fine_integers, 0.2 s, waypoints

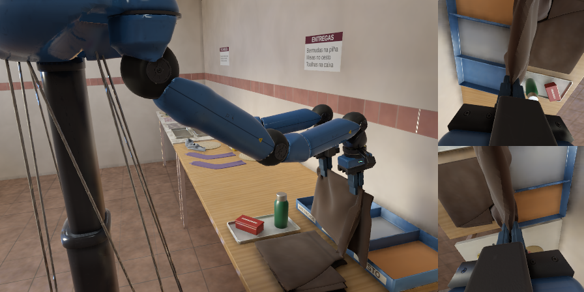R 714 -86 287, 14 0 -99, 99 0 14, 9. L 713 77 289, 14 0 -99, -99 0 -14, 8. Base. Camera 34 -865 720, 26 93 -28, 96 -28 -4
71359,-8615,28700,21536,21427,1431,889,71321,7686,28909,-21423,21532,-1571,823,0,0,0

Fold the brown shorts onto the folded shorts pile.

71263,-8603,28793,21507,21390,1580,526,71312,7617,28932,-21375,21480,-1606,548,-2,-84,0
